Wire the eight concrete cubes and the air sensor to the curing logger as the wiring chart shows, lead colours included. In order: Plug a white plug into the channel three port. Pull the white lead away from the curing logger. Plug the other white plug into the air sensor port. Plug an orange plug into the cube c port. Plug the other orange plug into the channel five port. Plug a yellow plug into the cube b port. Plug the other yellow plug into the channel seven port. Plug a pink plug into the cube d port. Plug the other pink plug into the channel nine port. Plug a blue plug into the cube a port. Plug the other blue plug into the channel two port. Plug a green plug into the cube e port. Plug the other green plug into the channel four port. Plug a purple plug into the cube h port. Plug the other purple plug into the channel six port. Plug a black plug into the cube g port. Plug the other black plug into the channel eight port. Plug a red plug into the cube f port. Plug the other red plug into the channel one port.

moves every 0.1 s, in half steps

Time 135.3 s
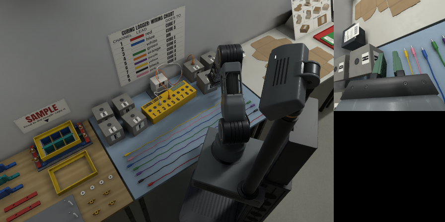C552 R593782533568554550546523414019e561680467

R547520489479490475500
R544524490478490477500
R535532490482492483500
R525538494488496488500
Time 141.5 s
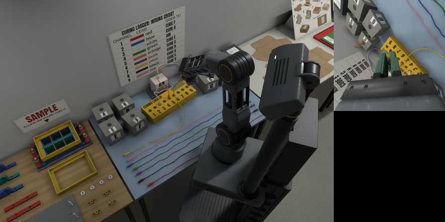C552 R528746499522587543497545411010e556654419

R422482455497510536500
R422480453495510535500
R423478452495510535500
R426478451493508534500
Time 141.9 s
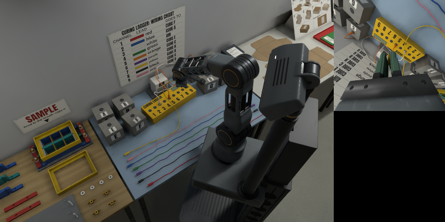C552 R512742489503592540480540411010e558653414

R427478449490508535500
R428476447489510534500
R431472444489510534500
R434472443487510534500
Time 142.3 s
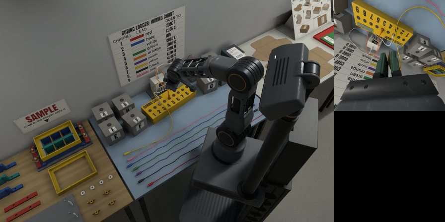C552 R497737478483592535465527410010e562653409

R436472442485510533500
R435472444486510531500
R435474450487508529500
R432480462486508526500
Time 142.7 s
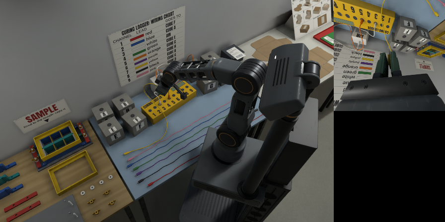C552 R484731466465589528455510411010e564653407

R427496482489508519500
R420512501494508513500
R415522518497506507500
R410528529498506504500
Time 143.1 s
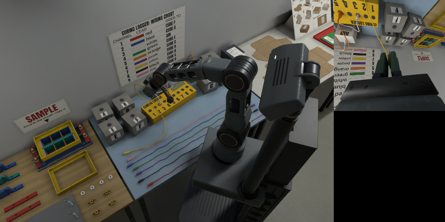C552 R468732465457587525450501414010e555653413

R408532537499506502500
R410534538500506500500
R414536540502506501500
R415538540502508501500
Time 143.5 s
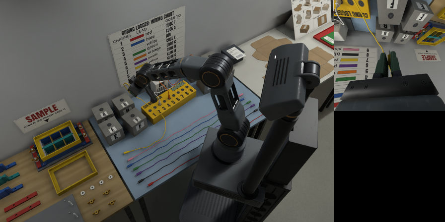C552 R450739473458587527446500416010e537659422

R425544545500508500500
R435552550500506500500
R447562557501508503500
R456566561501508503500
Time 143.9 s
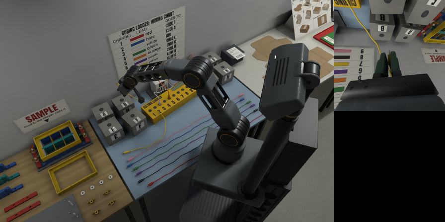C552 R436749483460587529442500419010e522669431

R465570563502508501500
R470572561500508500500
R473570554500508500500
R479564545502506501500
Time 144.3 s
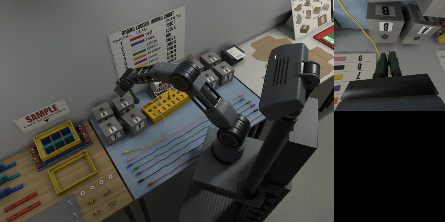C552 R429763495461587531437500422010e512681439

R488554530502504501500
R494546517
R498536508
R499526502
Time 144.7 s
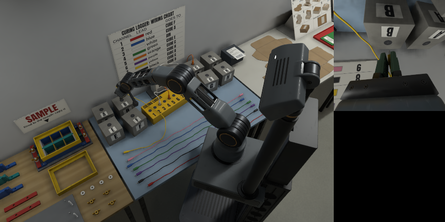C552 R427773499462587532436500423010e508688443

R500514500
R500508500
R500504500
hold
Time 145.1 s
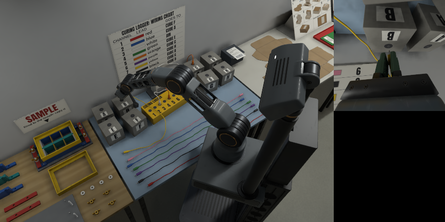C552 R427775499462587532436500423010e508689443

hold
hold
hold
hold
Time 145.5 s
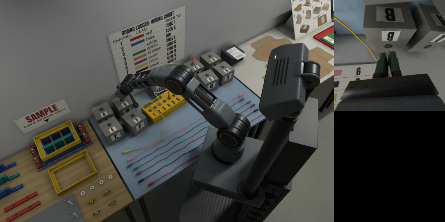C552 R427775499462587532436500423010e508689443

hold
R500502500
R500506500
R500510500503500499500
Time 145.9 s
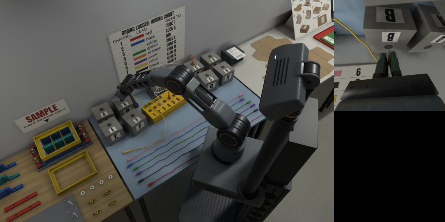C552 R427776499462587532436500423010e508690443

R502512501
R502512501
R502512501
R500510500
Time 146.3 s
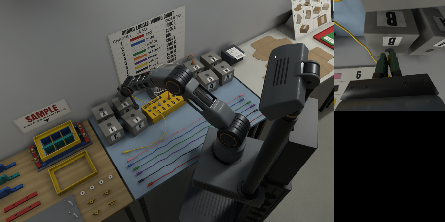C552 R427779499462586533436501423010e507691444

R500510500
R500508500
R500508500
hold
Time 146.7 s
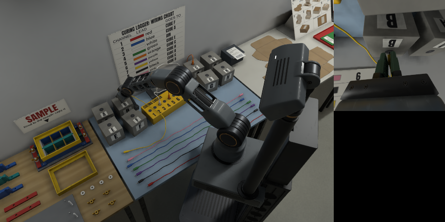C552 R427779499462586533436501423010e507691444

hold
hold
hold
hold
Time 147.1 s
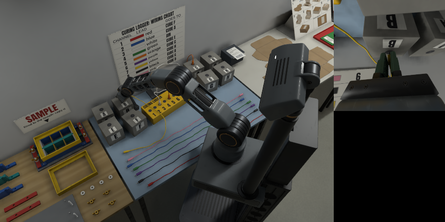C552 R427780499462586533436501423010e507691444

R500506500
R500510500
R500512500
R500514500
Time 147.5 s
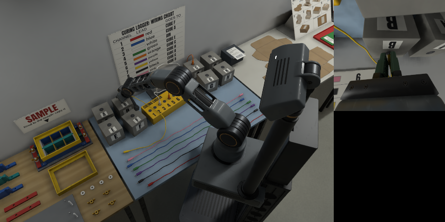C552 R427780499461586534436501423010e507692444

R500518500
R500522500
R500524500
R500520500
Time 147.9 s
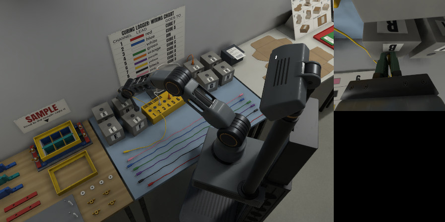C552 R427782499461586534436501423010e506693444

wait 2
R500514500
R500508500
R500504500
R500498500
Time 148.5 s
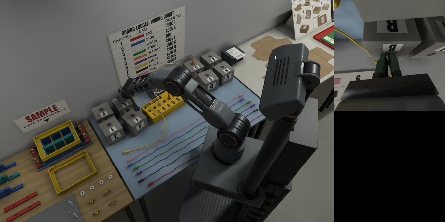C552 R427782499461586533436501423010e506693444

R500496500
R500494500
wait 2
R500496500
R500500500502500501515
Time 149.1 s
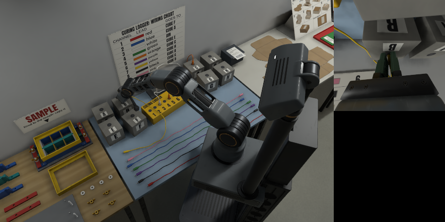C552 R427782499462587533436501423010e506693444

R500500500502500501511
hold
hold
hold
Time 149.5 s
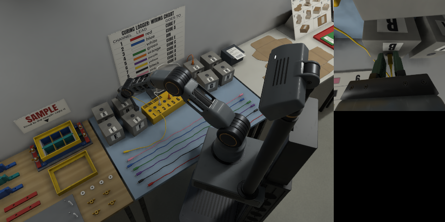C552 R427782499462586534436502423021e506693444

hold
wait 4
R503498499
R503494499
R506484496
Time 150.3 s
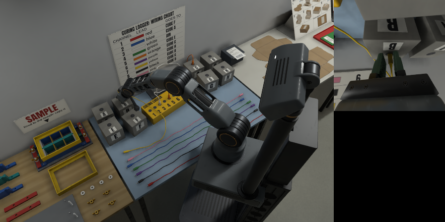C552 R428781499462586534436502423021e506692444

R510476493
R512464488498502499500
R512458483
R511462476493504501500
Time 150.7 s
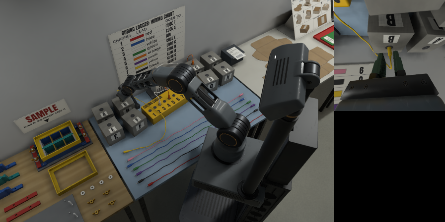C552 R430773496462587533435501424021e509686442

R512472470488508503500
R507484461480514506500
R505494452473516505500
R503498446471518506500
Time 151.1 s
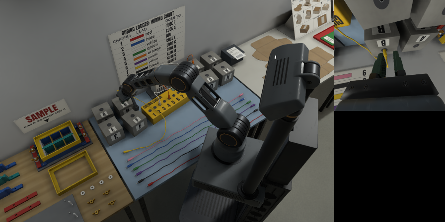C552 R432770487462589523428487432021e512681439

R504500443469520506500
R504500443469520506500
R503500444469518506500
R502502444469518506500
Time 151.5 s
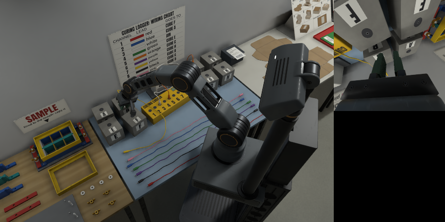C552 R432770475460591508420470448021e513678436

R502502444469518506500
R502502444469518506500
R501500445469518506500
R501500445467518505500
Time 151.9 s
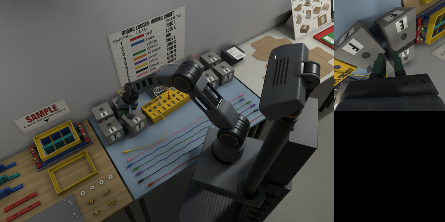C552 R432770463456590494416457468021e515676434

R501502445468518503500
R501500445468518503500
R500500447468518503500
R499500449468518503500
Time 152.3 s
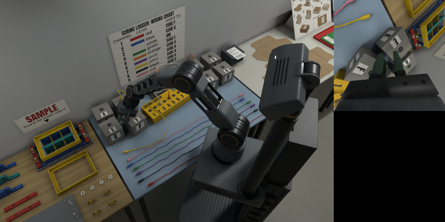C552 R432771452452585479414450490021e515675432

R498498451470520504500
R499498453470520504500
R499500453468520503500
R499502458468520503500
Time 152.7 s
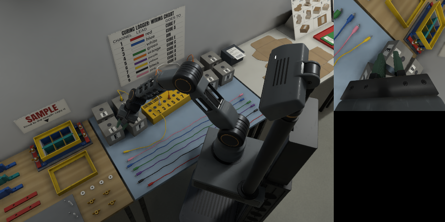C552 R432771442446578468416448515021e515674431

R499502460471520502500
R500500462471520502500
R501502465471522502500
R499502469471522500500
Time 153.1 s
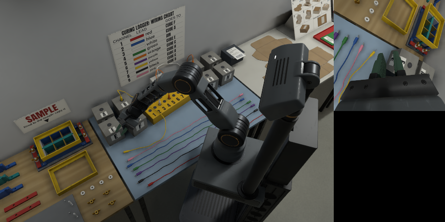C552 R432771434440570461421453539021e515674430

R498502471471522500503
R499506473471524500500
R500508476471524500500
R501508478471524500500
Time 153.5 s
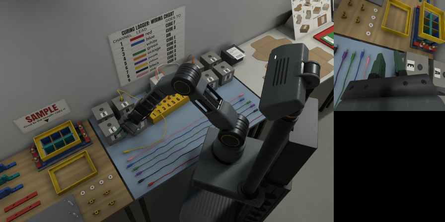C552 R431772429433561459429463561024e514675429

R501510483474524499496
R504512486474526499500
R505514489474526499500
R506518492477528498500
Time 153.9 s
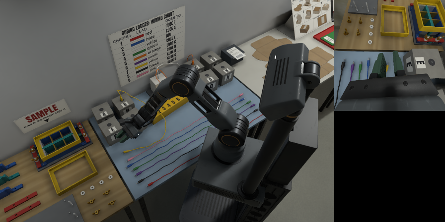C552 R432775426425554461443477579020e512676428

R505520494478528496500
R508522497478528496500
R511526501479528497500
R512532503482528496500
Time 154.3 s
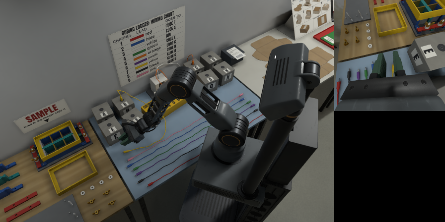C552 R434780426419550469460492591020e510678428

R511536505485526495500
R506544505488518497500
R502552505492510498500
R497556505
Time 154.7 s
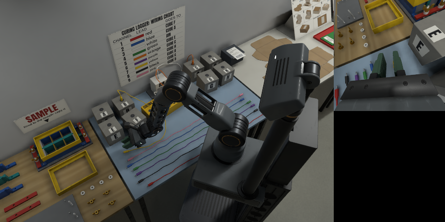C552 R435790427417550475471500596020e505684429

R497556507500502500500
R497550507
R497540505
R499526502
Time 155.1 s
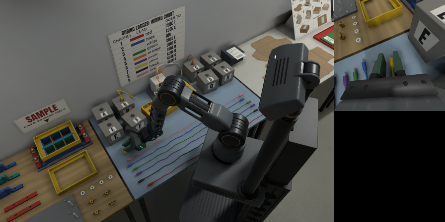C552 R434799428417550475471500596020e500693431

R500512500
R500504500
hold
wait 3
R500502500
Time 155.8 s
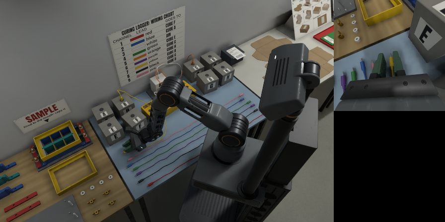C552 R434800428417550475471500596020e499694432

R500504500
R499510502
R501514503500502500500
R501516503
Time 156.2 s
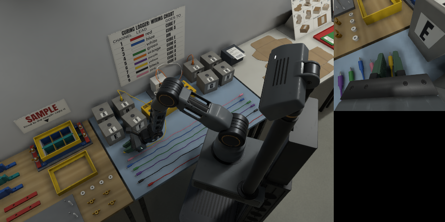C552 R434803428417550476472500596020e498696432

R500514500
R500512500
R500510500
hold
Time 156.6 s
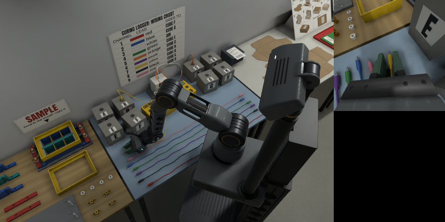C552 R434805428417550476472499596020e497698432

R500504500
hold
R500500500500500500480
hold
hold
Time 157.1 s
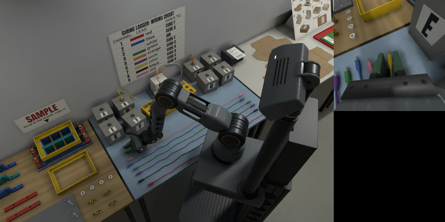C552 R434805428417550476472499596020e497699432

hold
hold
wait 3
R501498498
R501494498
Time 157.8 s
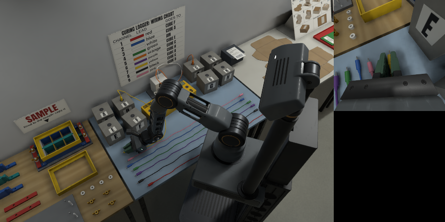C552 R434805428417550476472500596011e497698432

R502484496
R504472495
R503454493
R503440493498498499500
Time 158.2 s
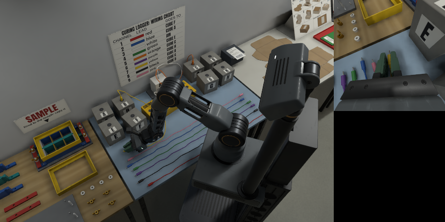C552 R435799427417550476472500596011e499693431

R501426494499496502500
R498418499498494504500
R494412504500492504500
R489406510502488505500
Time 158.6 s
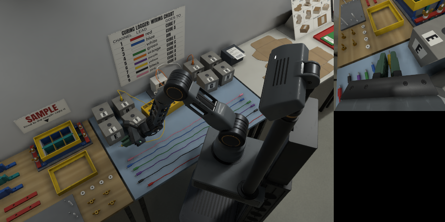C552 R435783427417548473468499595011e508681429

R490402513507484508500
R492404518512482508500
R495410520516482509500
R496414522520480509500
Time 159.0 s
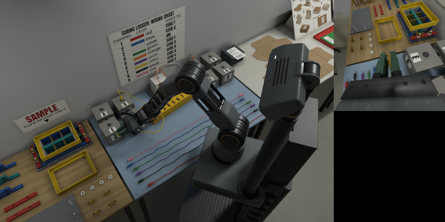C552 R433763430418546466457490590011e519670427

R500422524524480511500
R502428525526480510500
R504438524526480510500
R504444524529480509500
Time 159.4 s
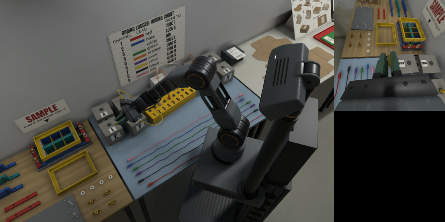C552 R434747435420547463446471579011e527664426

R506450525529482509500
R506454525528482506500
R508456526528482506500
R509460528530482507500
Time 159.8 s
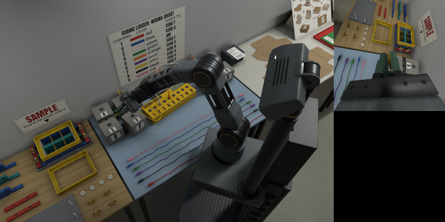C552 R435737441422551463439453563011e533661425

R509462528531482505500
R511464529531482505500
R511468529531484505500
R512470532531484503500
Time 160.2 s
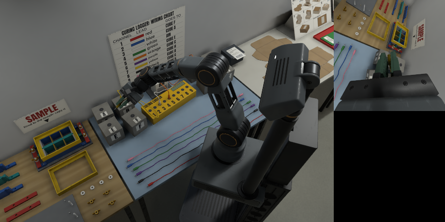C552 R437730447425556465434438542011e537660424

R514470533530484501500
R515470533530484501500
R515472535530484503500
R514474537532484502500
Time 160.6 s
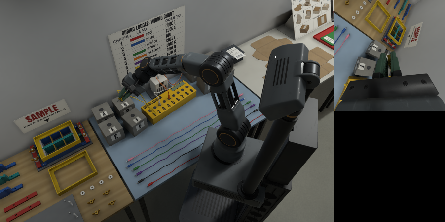C552 R441724454428563470431430519011e540658424

R515476535531484499500
R516476536531484499500
R519474540531484499500
R519474540532484497500
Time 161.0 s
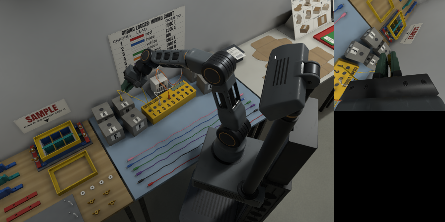C552 R444718462432569477430429494011e542658424

R519474540530484496500
R519476540530486496500
R522476543531486494500
R524476544532486493500
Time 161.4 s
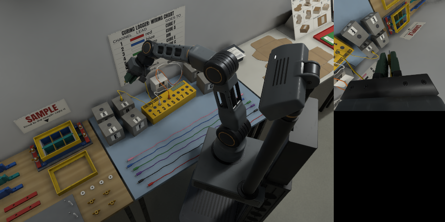C552 R449713470436576486430435471011e544657424

R524474544532486493500
R523474546532486493500
R525474547530486492500
R527476546531486490500
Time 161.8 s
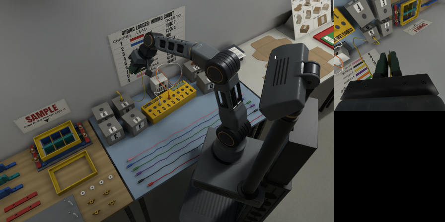C552 R454708480442581497430448450011e545657424

R527474546531486490500
R529472546529486489500
R533472548528486487500
R533472548529488485500
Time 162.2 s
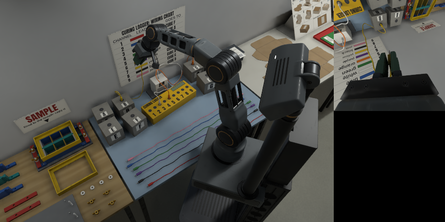C552 R460702490448585509433467433011e546657425

R535470549530490483500
R537472548529490485500
R538476551528490487500
R542482552524490487500
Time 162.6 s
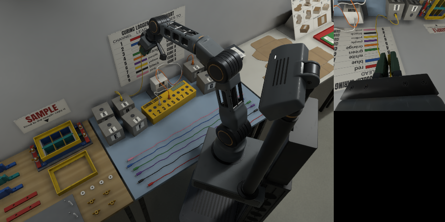C552 R468696500457587524436489424011e547657426

R547496555518494490500
R553510557512498492500
R560520561
R562530561503504499500
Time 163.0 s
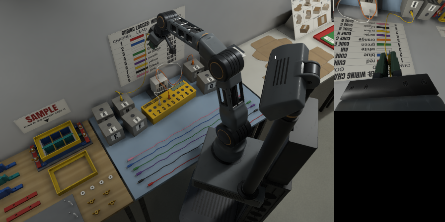C552 R479697512461587531438500421011e549657428

R564536562
R563540560501504498500
R559552549501504498500
R551564537
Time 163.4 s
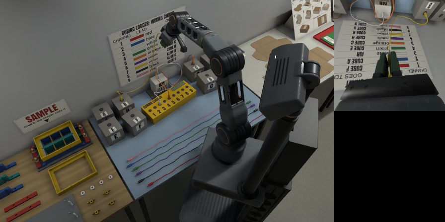C552 R493706524462587532436500423011e550658433

R544574524
R536582512
R532590506
R532592502
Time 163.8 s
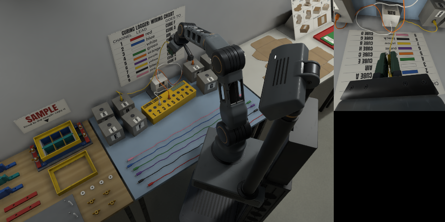C552 R501723528462587532436501423011e552659436

R530592501
R528594497
R523594493
R519594487
